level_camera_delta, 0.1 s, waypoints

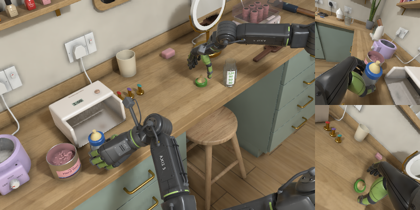R 107 752 1067, 0 100 0, -66 0 75, 78, tips 15 0 124, 21 93 125, 4 93 125, -13 94 121, -27 93 108. L -239 754 690, -58 61 54, 66 -4 75, 43, tips 16 -16 125, 20 -73 126, 4 -74 126, -12 -68 121, -28 -66 109. Camera 820, -5 65 76, 100 8 0

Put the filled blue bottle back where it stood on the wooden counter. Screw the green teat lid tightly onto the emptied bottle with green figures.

R501500500500501500501t500500500i500500500m500501500r500499500l500502500 L501509499499500499484t503458486i500523494m500514496r501508498l500500500
